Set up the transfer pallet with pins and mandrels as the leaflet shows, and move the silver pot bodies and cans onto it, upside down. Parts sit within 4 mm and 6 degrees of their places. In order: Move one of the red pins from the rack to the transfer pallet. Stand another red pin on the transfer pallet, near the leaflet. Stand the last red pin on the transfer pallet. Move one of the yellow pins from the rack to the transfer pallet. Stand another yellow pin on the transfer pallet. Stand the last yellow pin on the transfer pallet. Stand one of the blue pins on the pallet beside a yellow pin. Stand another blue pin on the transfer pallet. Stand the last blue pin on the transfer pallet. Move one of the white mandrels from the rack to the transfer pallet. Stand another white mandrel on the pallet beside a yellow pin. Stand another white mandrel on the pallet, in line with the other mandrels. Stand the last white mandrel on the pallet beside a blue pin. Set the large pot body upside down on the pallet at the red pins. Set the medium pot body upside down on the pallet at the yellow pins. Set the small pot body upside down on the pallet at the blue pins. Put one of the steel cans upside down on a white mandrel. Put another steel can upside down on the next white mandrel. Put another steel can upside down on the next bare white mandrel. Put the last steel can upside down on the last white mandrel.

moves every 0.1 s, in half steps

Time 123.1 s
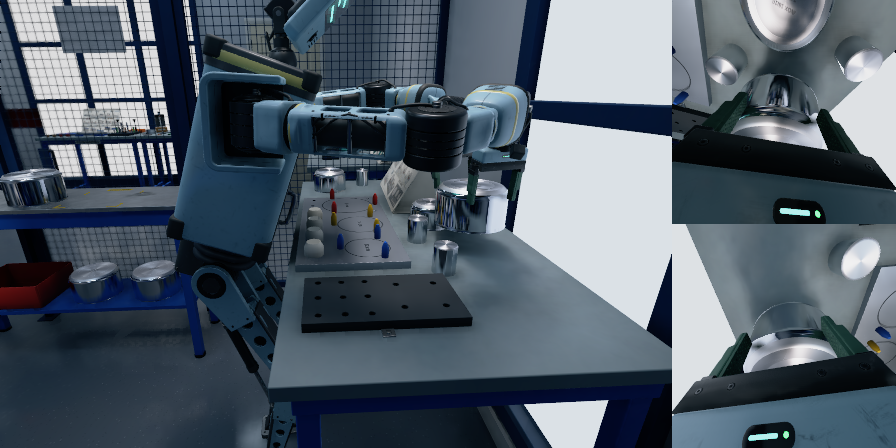C520 R591561462499599511402501479098e540515401 L583562503506596473598500522097e536502579

R413464521508488502500e483490457 L413460479492492500500e483462537
R413466521508488502500e483488461 L413460479492492500500
R413466521508488502500e483490467 L415460479492492498500
R413466521508488502500e485492471 L415460479492492498500
R413468521508488504500e487492476 L417464479492492498500
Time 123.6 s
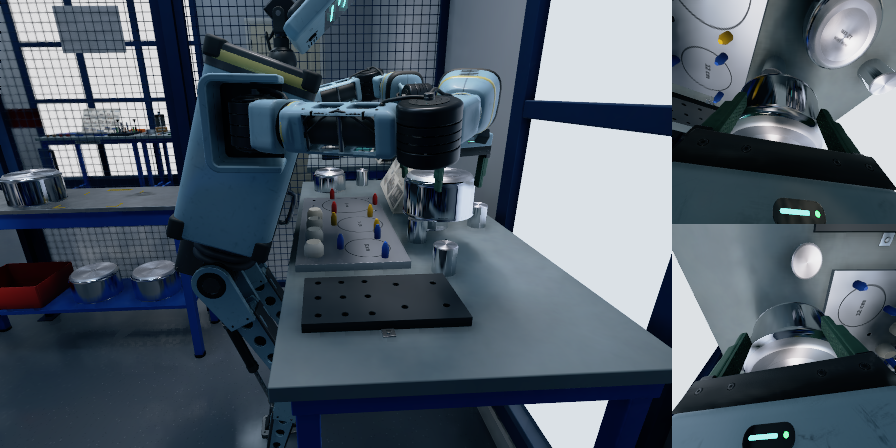C520 R570553462498599510404501472098e535512390 L559553502508596474596499529098e531492588

R417476519508488504500 L421472479492492500500
R437494520 L445488480
R457514521508494504500 L469510483
R475516519 L489512484
hold
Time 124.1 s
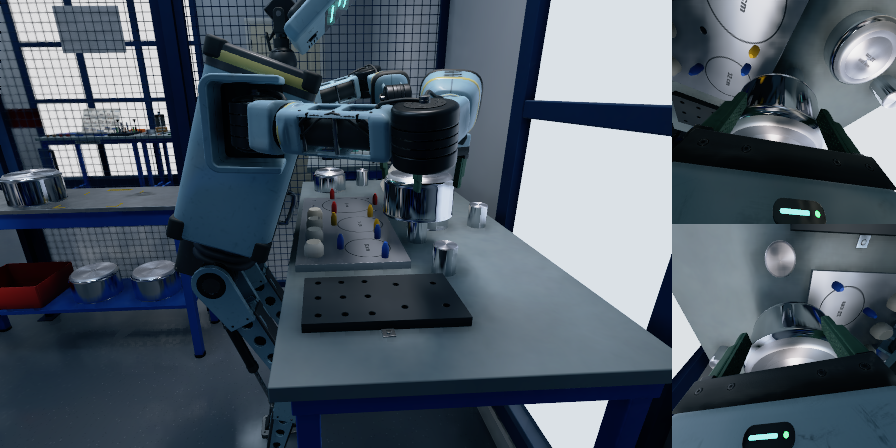C520 R560554462497599510405500469098e533513386 L548554502508596475595501533098e530490590

hold
L505490482492500496500
hold
R491498520508496502500
hold
R491496520 B499501501
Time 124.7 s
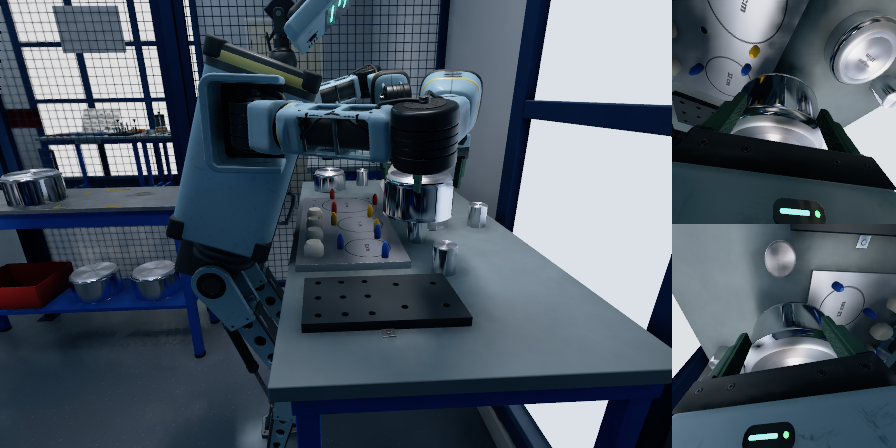C520 R560554462497599510405500469098e533513386 L548554502508596475594500533098e530490590

B499502504
B498503506
B497504509
B496506511
B495507512
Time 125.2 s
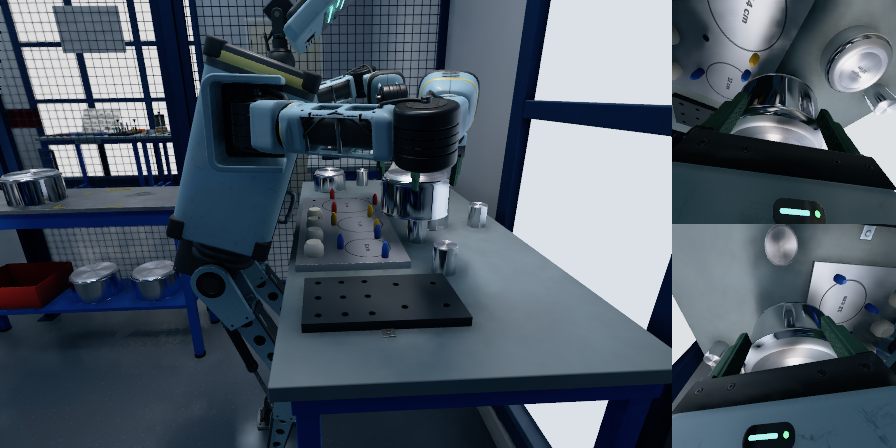C520 R559554467497599510406500466098e534513390 L546554507509596475593500536098e526489594

L505492484 B495508514
B495508515
B494508516
B494508516
B494508516
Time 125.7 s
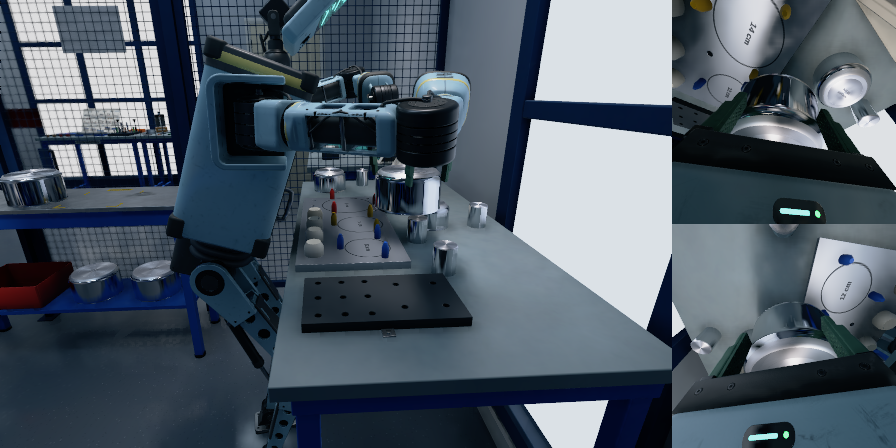C520 R557554478496599510408500460098e536513399 L541554517510596476591500541098e516490603

B495508515
B495507514
B495507512
B496506511
B497505509
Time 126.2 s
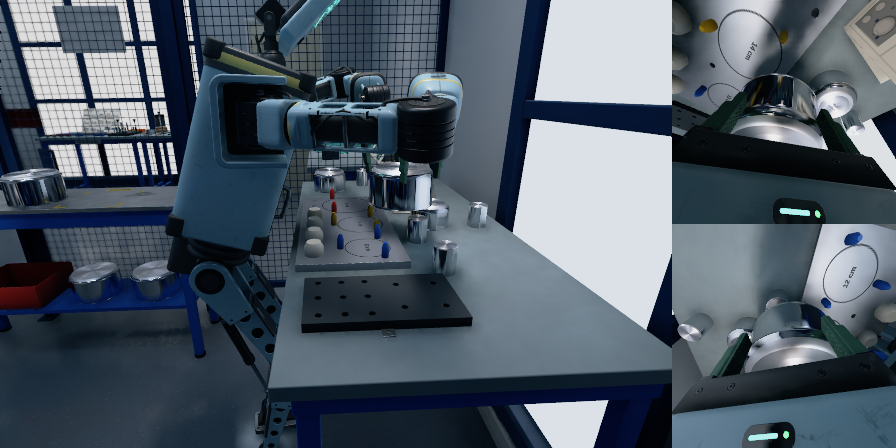C520 R555554487496599510410500456098e538513407 L537554525512596476589500545098e508490610

B498503507
hold
B499501502
B499501502
B499502504
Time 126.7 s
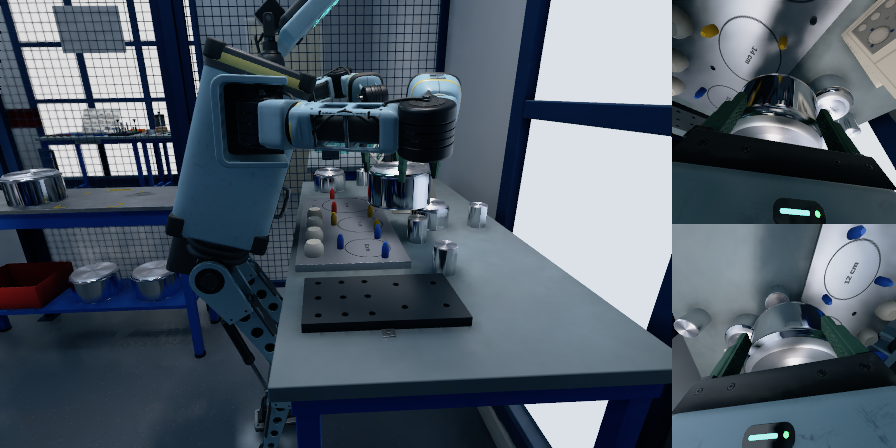C520 R554554489495599510411500455098e539513410 L536554527512596476588500547098e505490611

B498504506
B497505509
B496506511
B495507513
B494507514
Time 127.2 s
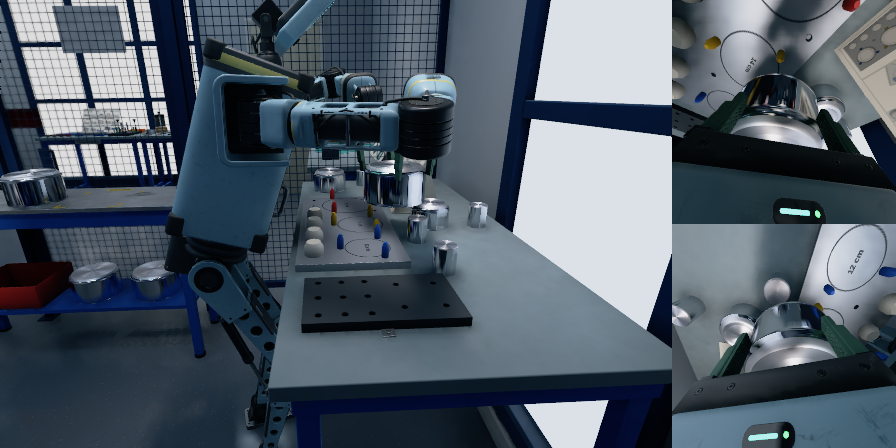C520 R552554496495599510413500451098e540513416 L533554533513596477587500550098e499490616

B494508515
B494508516
B494508516
B495508516
B495508515
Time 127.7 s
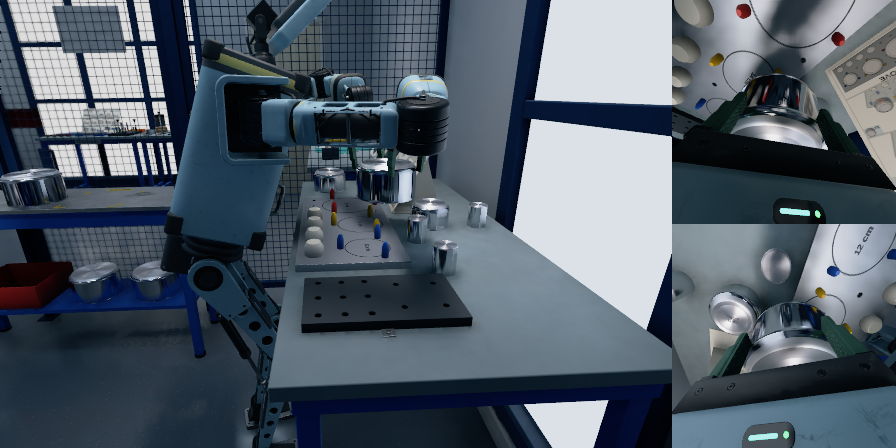C520 R548554507494599509416500446098e541513425 L527554542514596478583500555098e489490623

B495508514
B495507512
B496506510
B497504508
B498503506
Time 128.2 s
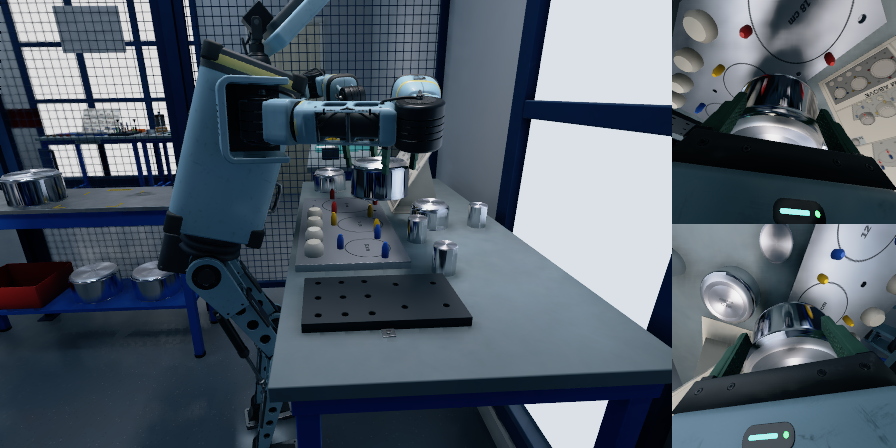C520 R545554514494599509418500443098e541513433 L522554549515596478581500558098e480490628

B499502504
hold
B499501502
B498502504
B498503507
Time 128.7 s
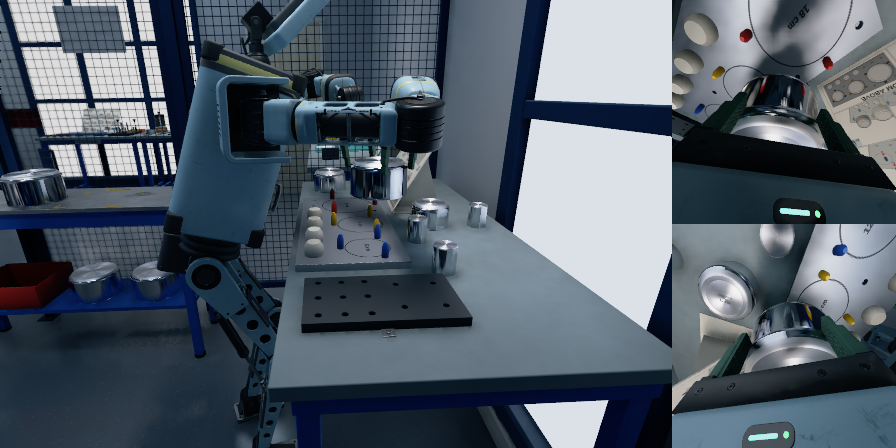C520 R544554516494599509419500442098e541513435 L521554550515596478580500559098e478490629

B497505509
B496506512
B495507513
B495508515
B494508515
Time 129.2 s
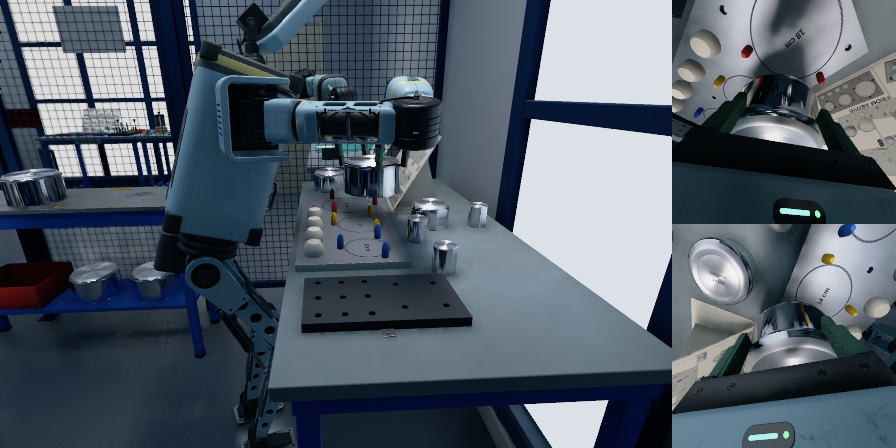C520 R541554524494599509422500438098e541513442 L515554557516596479577500563098e470490634

B494508516
B494509516
B494509516
B495508515
B495507513
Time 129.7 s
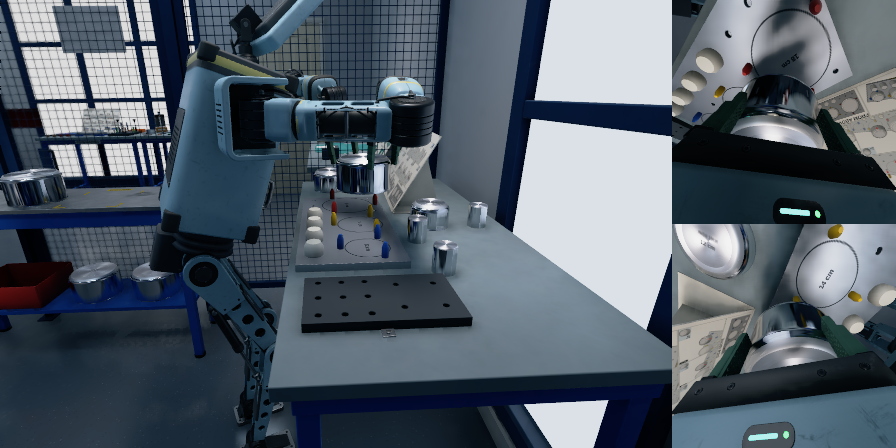C520 R535554534493599508425500434098e541513452 L508554565518596480574500568098e458490639

B496506512
B496505510
B497504508
B498503505
hold
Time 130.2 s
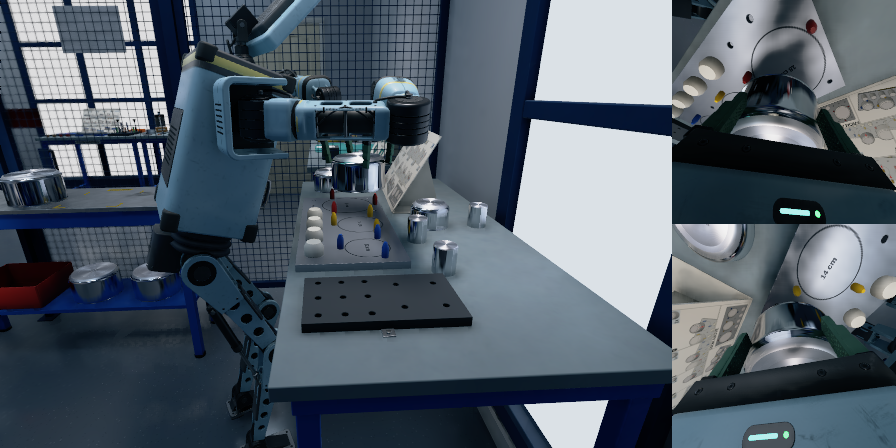C520 R532554538493599508427500431098e540513458 L504554569518596481572500570098e451490642

B500501502
B499502504
B497503507
B496505510
B495507513
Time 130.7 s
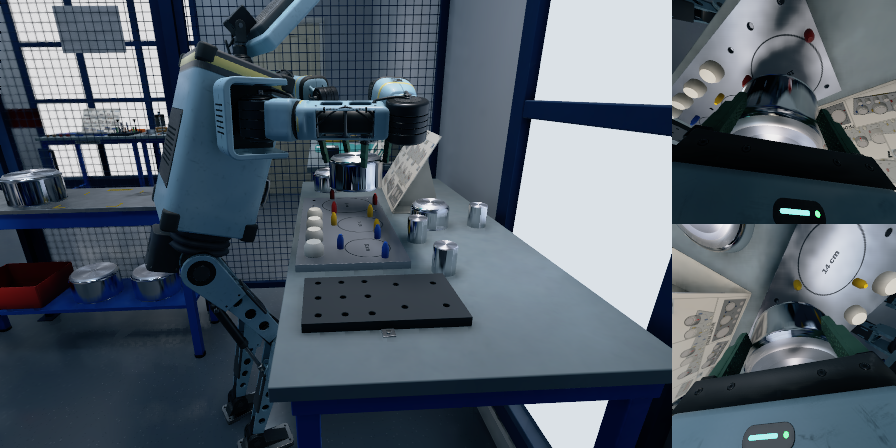C520 R530554542493599508429500430098e540513461 L501554572519596481570500572098e447490643

B495508515
B495508515
B495508514
B495507513
B496505511
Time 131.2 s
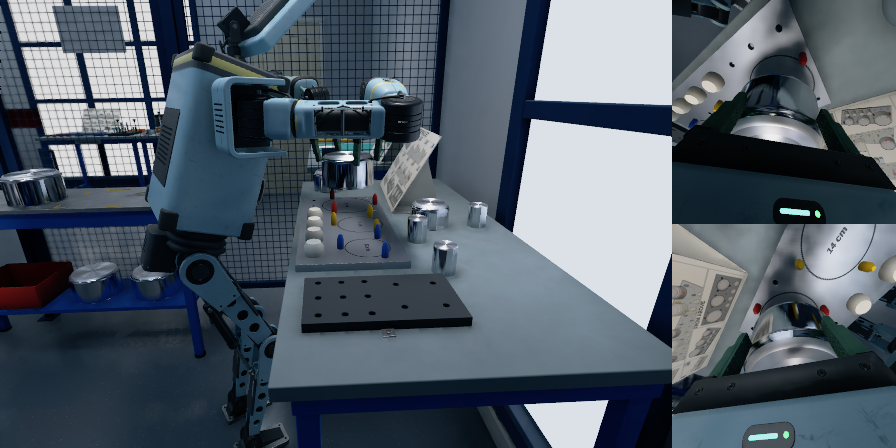C520 R524554550492599507433500426098e538513470 L494554579520596482566500575098e436490647

B497504508
B498502504
hold
hold
hold
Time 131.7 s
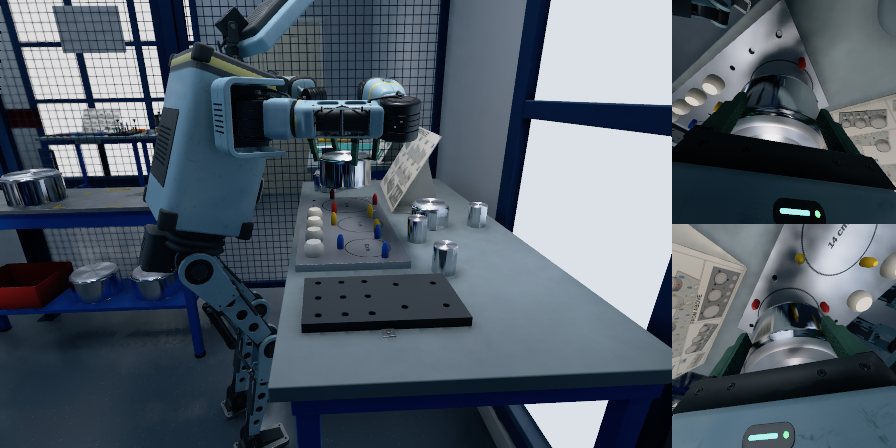C520 R523554551492599507434500425098e538513472 L492554580520596482565500576098e432490647

hold
hold
R483516508507496507500 L512508484
R482536505 L512526481497500493500
R483552504510496506500 L513542480499502494500
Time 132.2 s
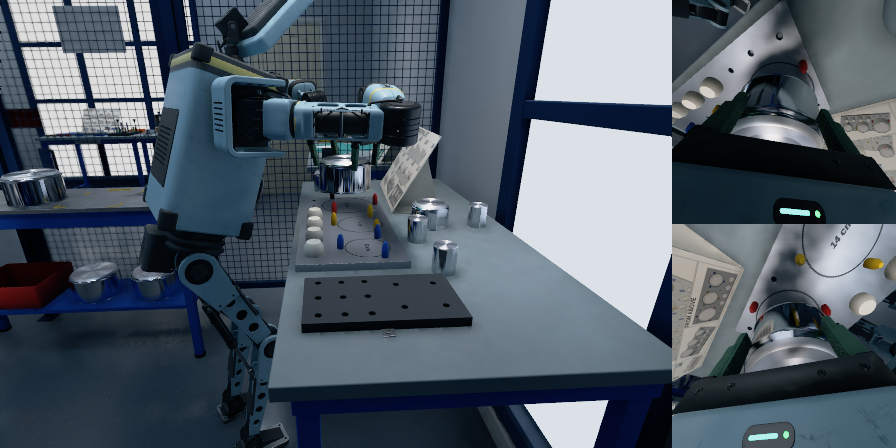C520 R523560551492599509434501425098e537515471 L492559579519597483565500576098e434491647

R484556507 L515548483500502493500
R485558509 L514550485
R483554513507496507500 L512548489
R483544513 L512538489
R483532513 L512526489
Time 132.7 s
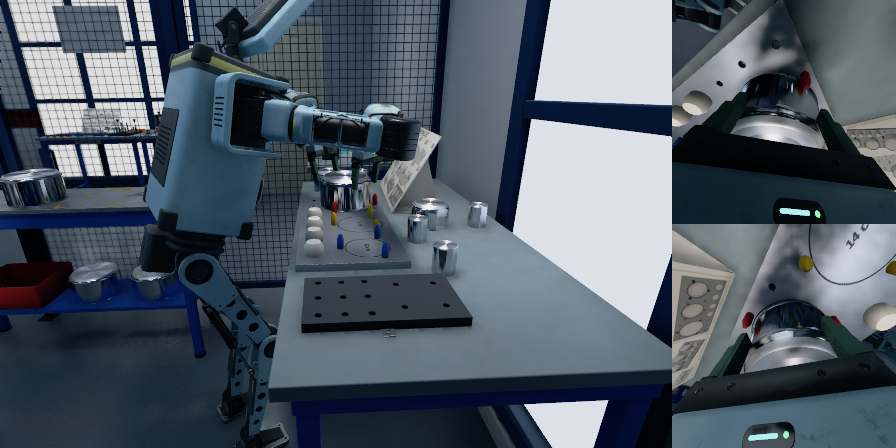C520 R523574550491599511434502425098e536523468 L492573579520597485565499576098e437499646

R484514511 L513512487
R484508511 Le505498496
hold
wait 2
R485502512 L515496488
R487498513 L515492488
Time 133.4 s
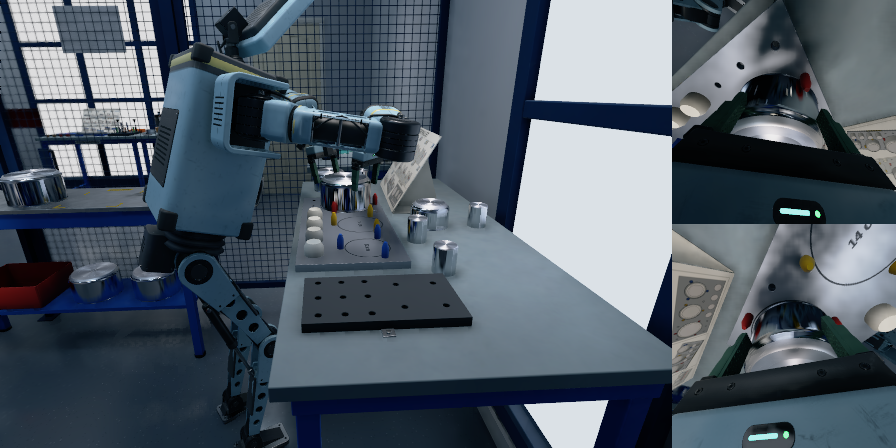C520 R523575551490599511434502425098e536524468 L492574579520597485565499576098e438499646

R489500514 L516494489
R489504514 L518498490
R487504513
R487506513 L516500489
hold
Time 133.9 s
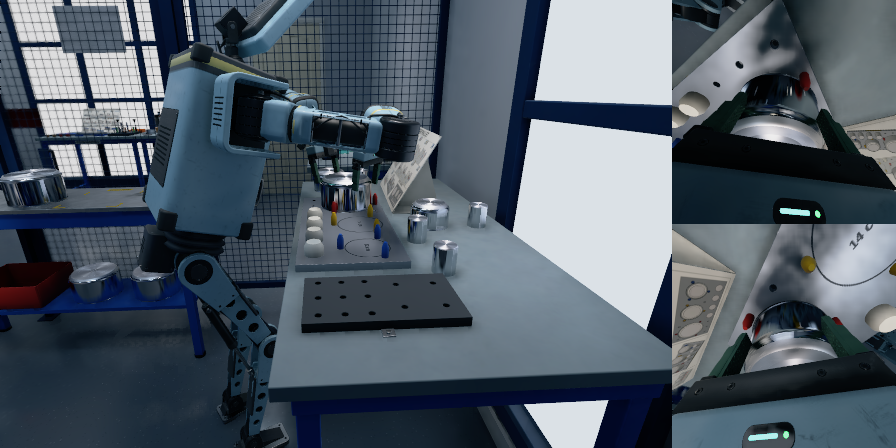C520 R523575551490599511434502425098e536524468 L493574579520597485565499576098e438499646

hold
R490504508504498505503 L510500492497502493503
R495502504 L505498496
R500500500 L500498500
R505498496 L494498506
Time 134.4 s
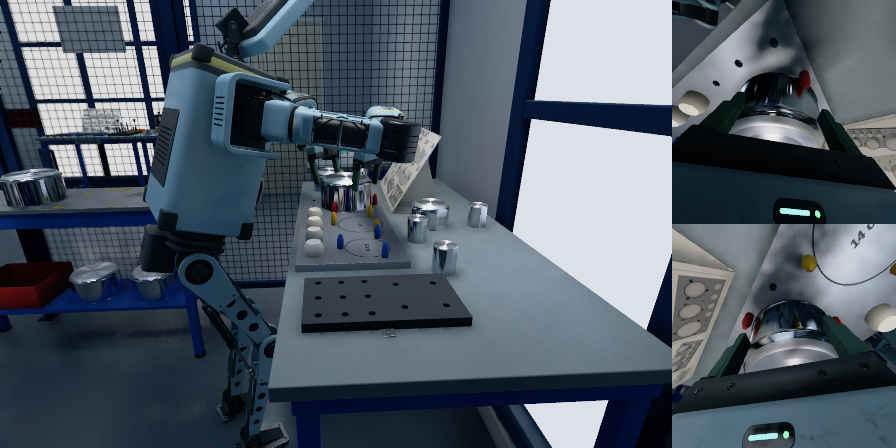C520 R523575551489599512435502424101e536524467 L493574579522596484565498576101e437499647

R506498494
hold
hold
hold
R502494497500500500506 L495496504499500502506
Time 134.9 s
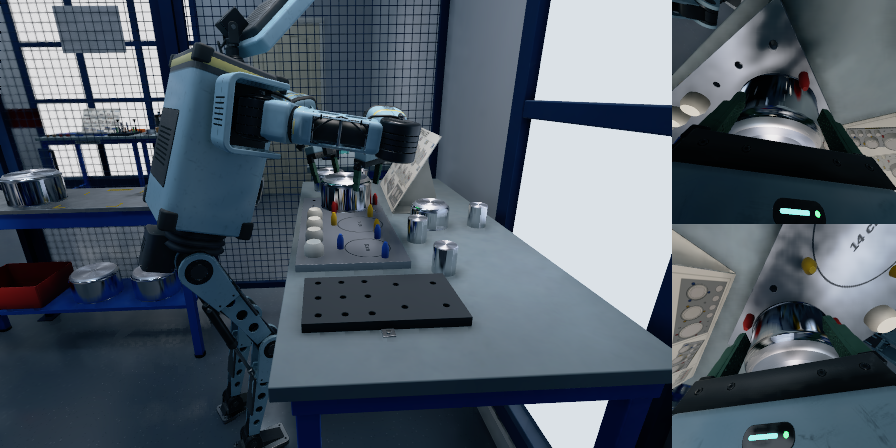C520 R524574550488598513435502424103e536524466 L492574580523596483566498576101e436499647

R506484494e501484494 L493486507
R504458498 L494464513
R497436508 L496450521502502501500
R487434539505504503500 L495460549502506501500
R477446571507510507500 L494480574502510501500
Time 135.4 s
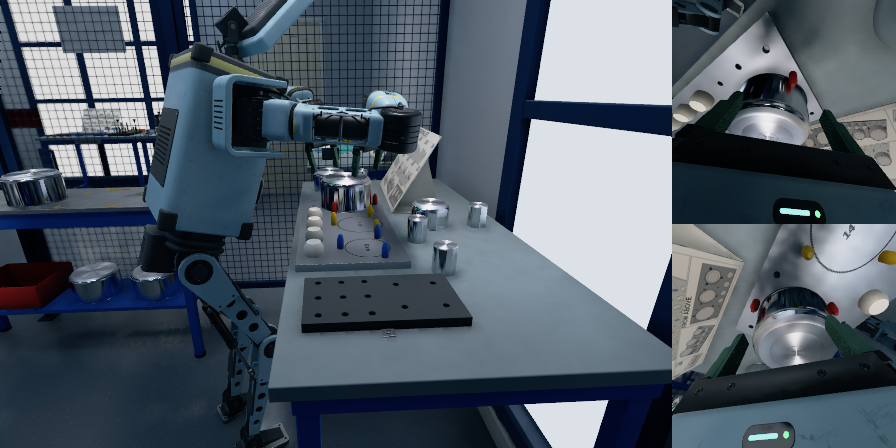C520 R523561555487598516433503426107e537519469 L491565588521596483568498574107e430495651

R469472594509512508500 L491496589502512504500
R468492603509514508500 L491504593502512504500e443506530
R468504603511514509500 L491510593502512504500
R468506603511512509500e488506580 L493510595503512502500
R467508605511512509500e485508580 L491514593505512503500
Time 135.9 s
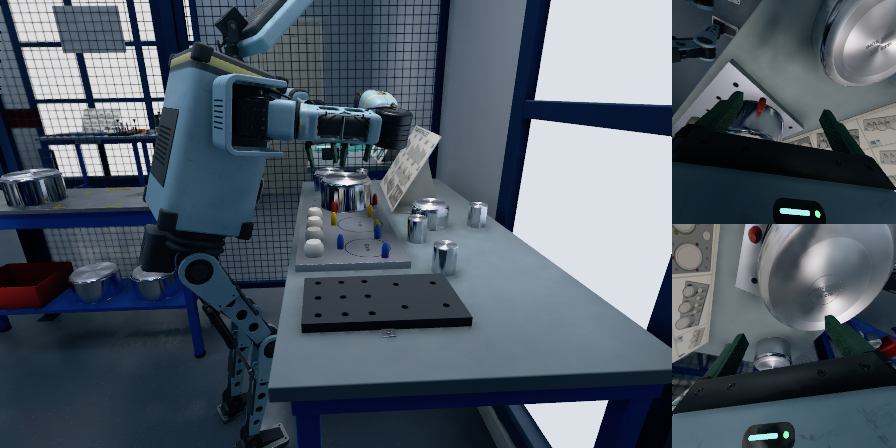C520 R514560582481595525424502435107e536520491 L488566613517597483576498565107e415498659

R467506605511514509500e481508580 L490512595504512505500
R467508605511514509500 L491514593502512504500
R470504604512512507500 L493510595503512502500
R468506603512512507500 L491512593503512502500
R468508603512514507500 L491510593503510502500
